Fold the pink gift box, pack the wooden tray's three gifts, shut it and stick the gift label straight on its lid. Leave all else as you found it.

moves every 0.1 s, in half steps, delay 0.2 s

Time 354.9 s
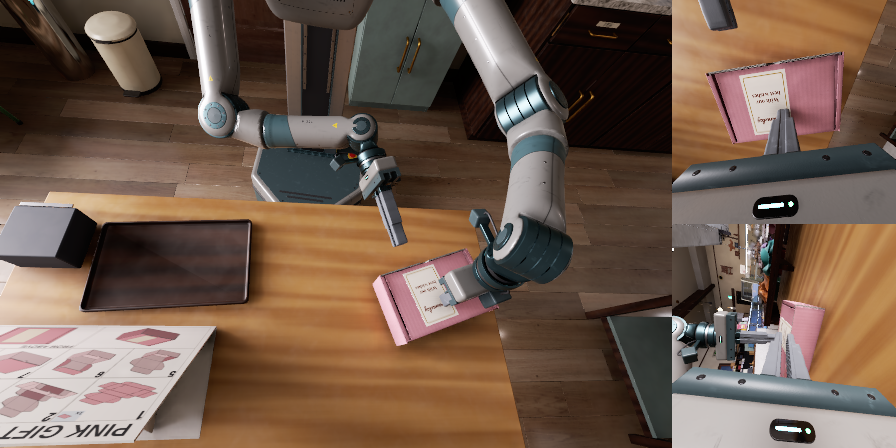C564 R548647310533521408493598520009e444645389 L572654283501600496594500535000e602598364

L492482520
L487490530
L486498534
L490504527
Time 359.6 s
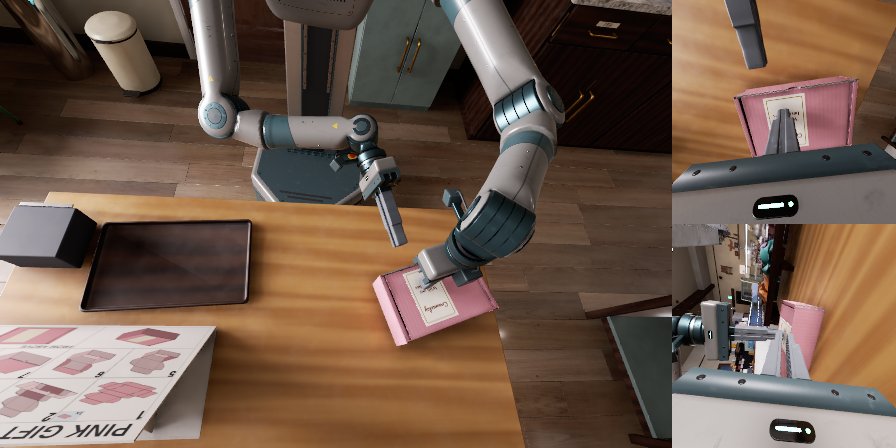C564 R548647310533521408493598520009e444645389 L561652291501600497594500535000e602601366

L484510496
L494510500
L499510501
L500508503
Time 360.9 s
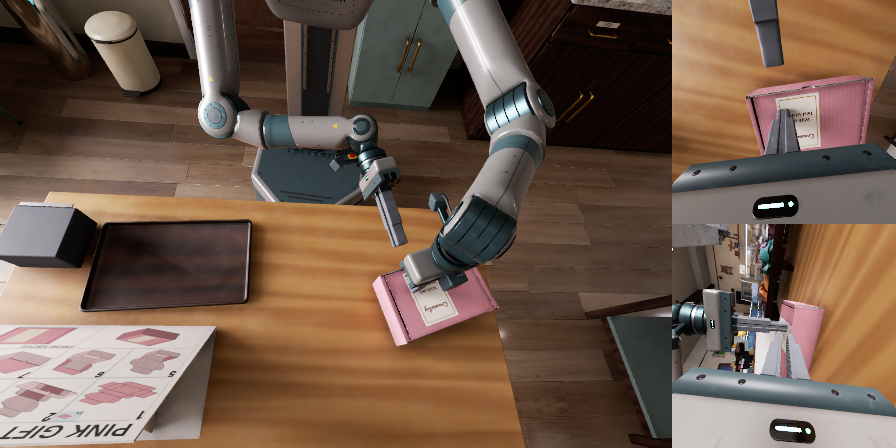C564 R548647310533521408493598520009e444645389 L556654290501600497594500535000e598601364

L487496533
L490504527
L493510516
L497510506
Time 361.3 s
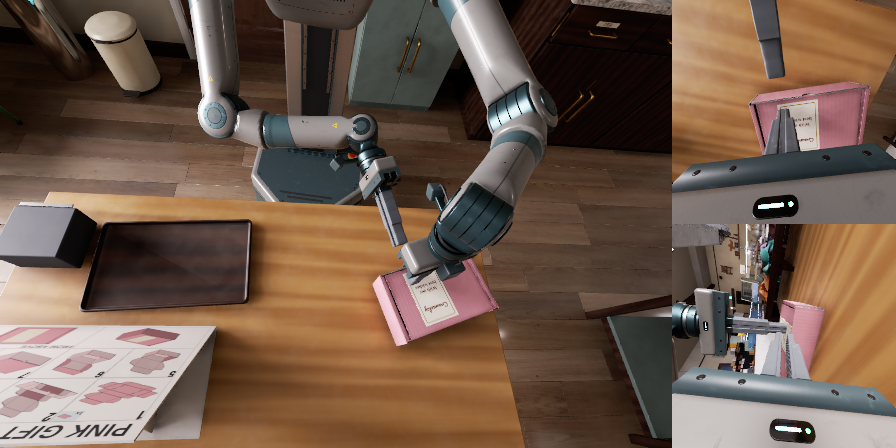C564 R548647310533521408493598520009e444645389 L554652294502600496594500535000e600602365

L497510503e499500499
L500508503
L500506503
hold
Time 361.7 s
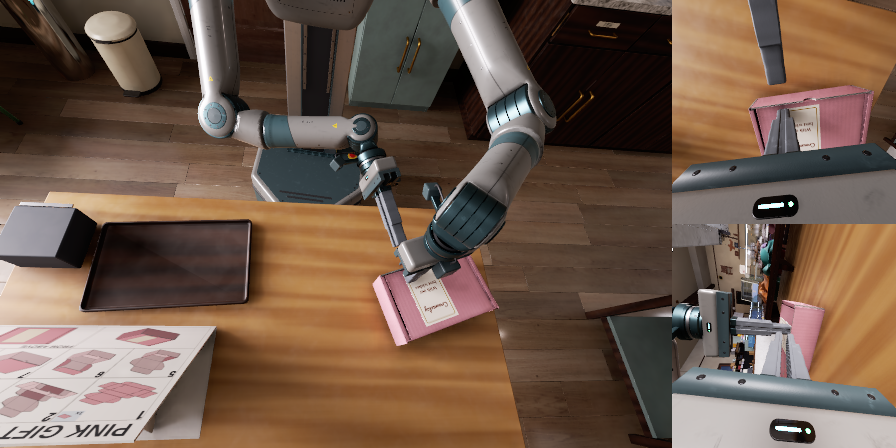C564 R548647310533521408493598520009e444645389 L554654295501600496594500535000e601603366

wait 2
L500494503
L501486504
L508480506
L518480510
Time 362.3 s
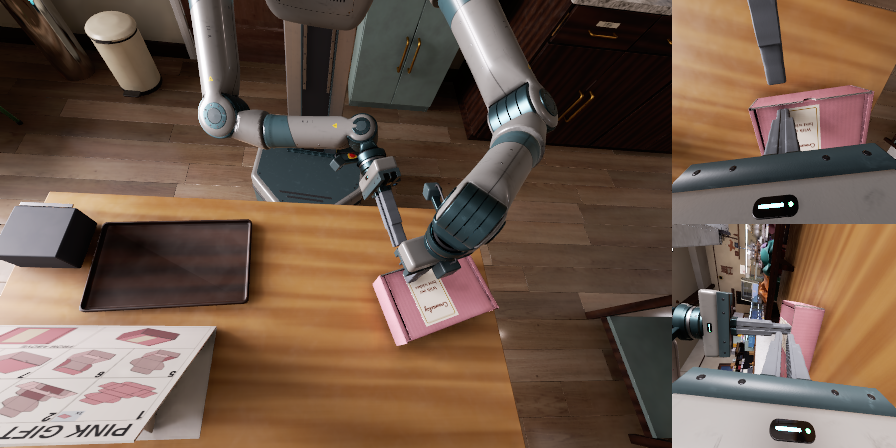C564 R548647310533521408493598520009e444645389 L554654295501600497594500535000e601603366

L528488514
L534498517
L525506514
L513510507
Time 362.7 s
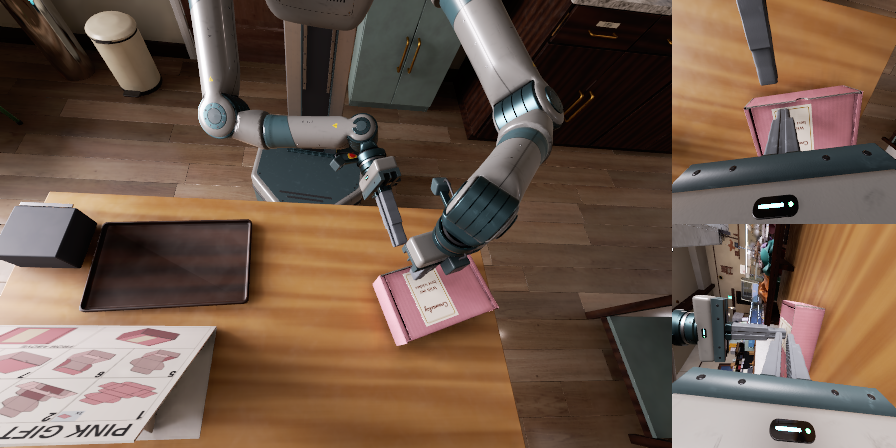C564 R548647310533521408493598520009e444645389 L558652296501600496594500535000e604602367

L501512504
L499512501
L499510501
L499506501
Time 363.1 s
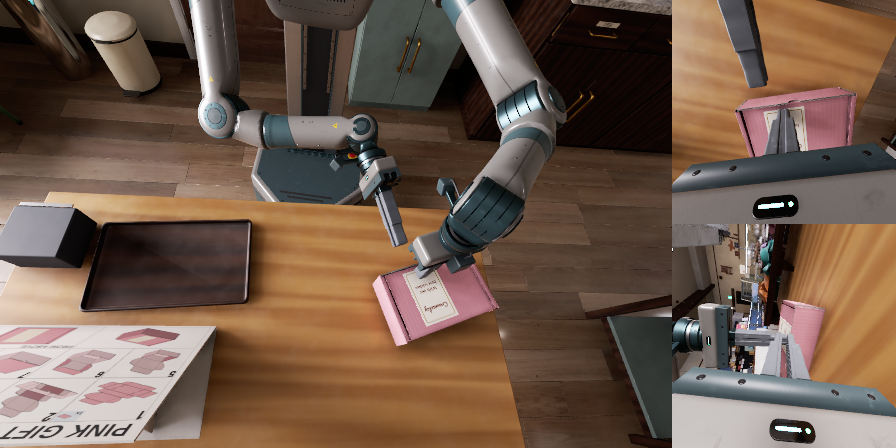C564 R548647310533521408493598520009e444645389 L560654297501600496594500535000e606603368

hold
hold
L499496501
L500486503
L508480506
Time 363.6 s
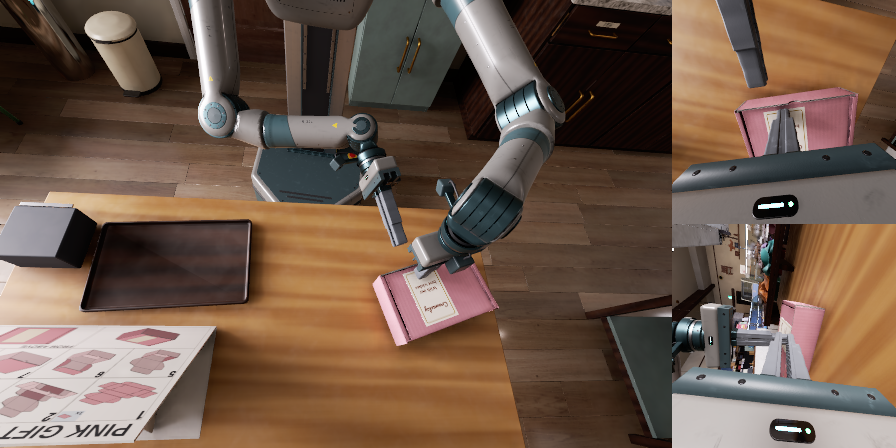C564 R548647310533521408493598520009e444645389 L560654297501600496594500535000e606603368

L518480510
L528488514
L534496517
L525504511
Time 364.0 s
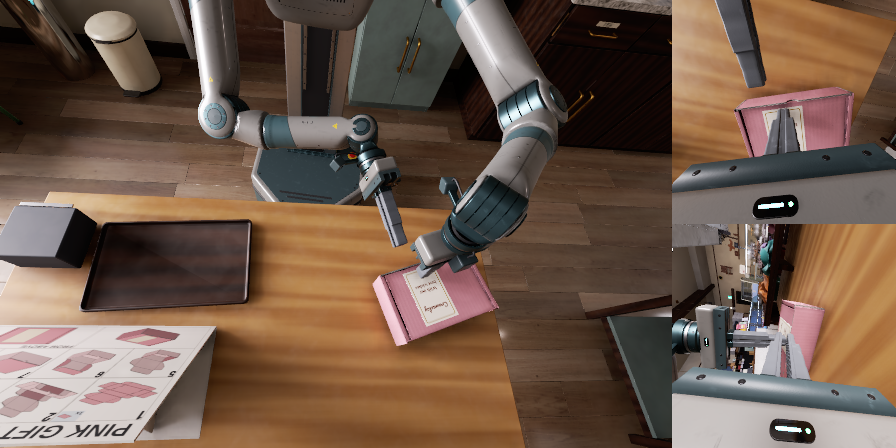C564 R548647310533521408493598520009e444645389 L561652297501600496594500535000e607602369

L514508508
L503512503
L499510501
L497508503
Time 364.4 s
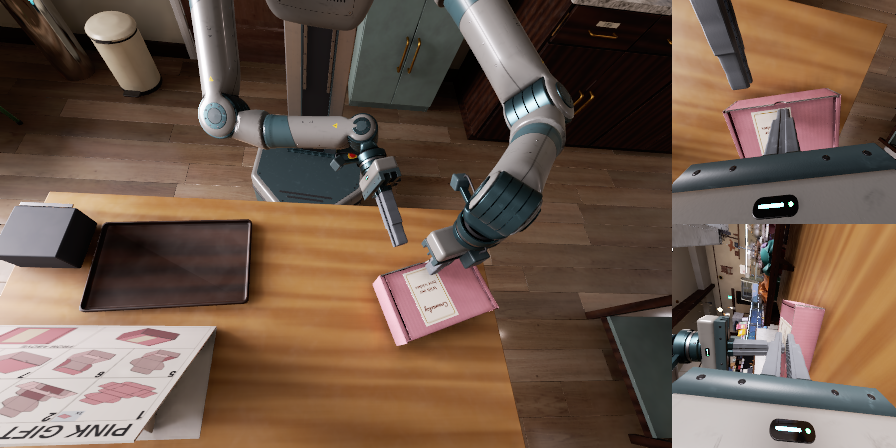C564 R548647310533521408493598520009e444645389 L566653299501600496594500535000e611603371

L497506503
hold
hold
R493496504 L497498503
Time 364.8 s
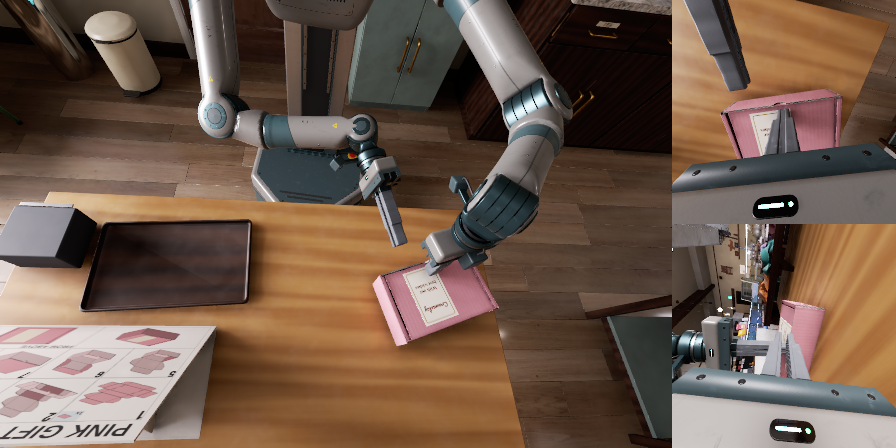C564 R548647310533521408493598520009e444645389 L566654299501600496594500535000e611603372

R487492507 L499488504
R475486508 L500476503
R467482510 L500464503
R472484508 L500470503
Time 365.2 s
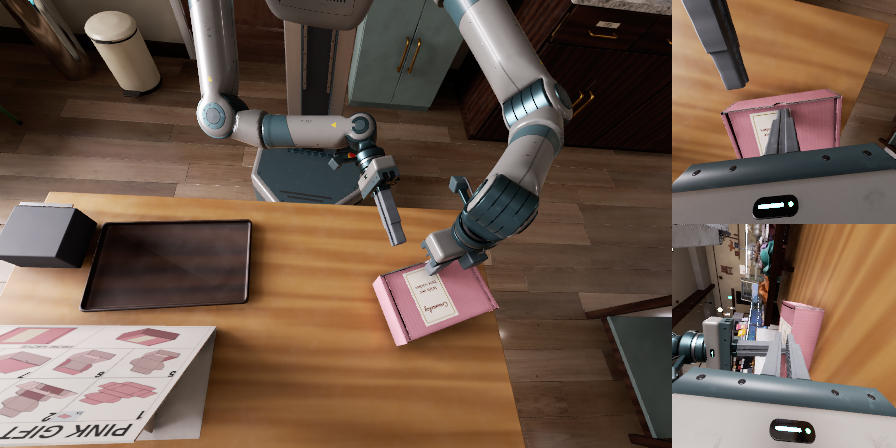C564 R547647311533521408493598520009e443645389 L566654299501600497594500535000e611603371

hold
hold
hold
hold
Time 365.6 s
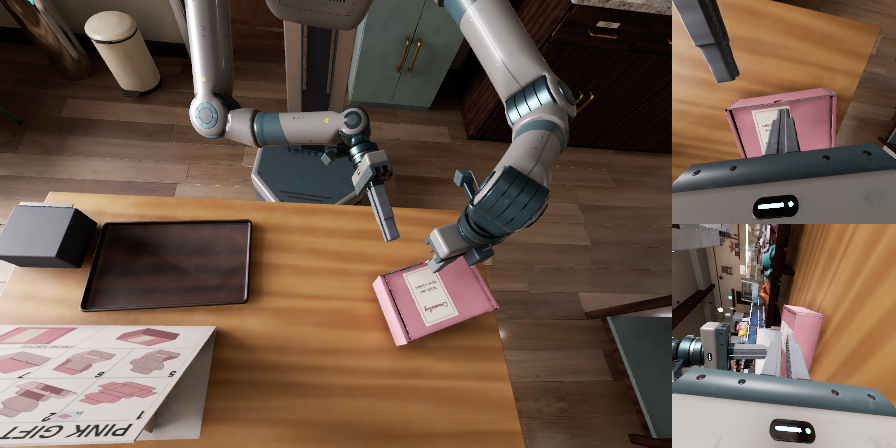C564 R543645312533521408493598520009e439646389 L567650299501600496594500535000e611602371

L497496503
R493496501499500499540 L497492503500500500540
R486492503499500499540 L500484503499500499540
R473488504500500500540 L504472504496500499540e508478500
R459482507500500500540 L508460508494500497540e520462503
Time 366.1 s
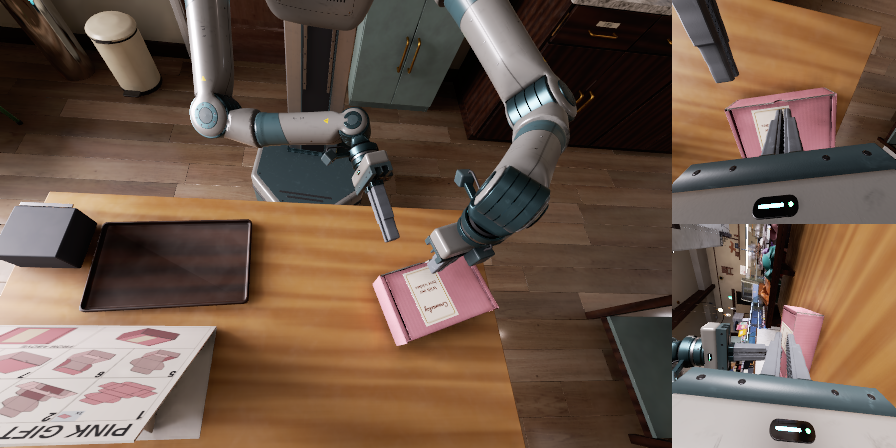C564 R543644312533521408493598520024e439646389 L567650299501600497594500535018e611601371

R446474508500500500540 L510448510493500499540
R438472508500500500520 L511440511492500497530e525456506
R435470508 L511436511492500497500e525450506
R434470507 L514436511492500497500
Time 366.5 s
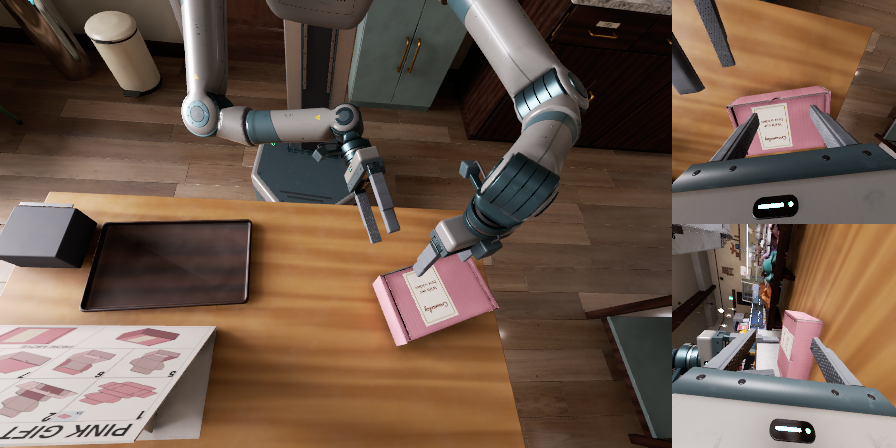C564 R537642312533521408493598520103e434645389 L568644300503600494594500535098e614597372

R434470507 L514436511492500497500e523456506
R434470507 L514434511493500496500
R432470508e438486497 L514434511493500496500e520450506
R432470508 L511434511492500497500
